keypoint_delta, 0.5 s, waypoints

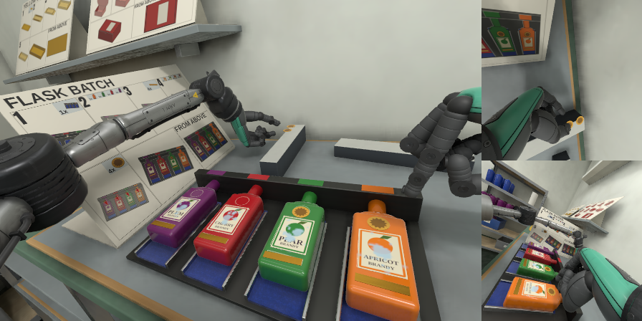R 155 149 194, -53 82 22, -59 -54 61, 0, tips 21 44 80, 17 48 125, 6 44 75, -10 40 67, -22 39 60. L 56 198 599, 92 29 25, 37 -87 -33, 10, tips 15 -29 124, 15 -64 125, 6 -44 75, -10 -40 66, -22 -39 60. Base. Head 29 7. Camera 269, -7 42 90, 99 17 0

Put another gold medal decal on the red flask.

R500500500t500501500i500500500m500500500r500500501l500500500 L525510498502495498499503502t501500500i500499500m500500500r500500500l500500500 B500500500
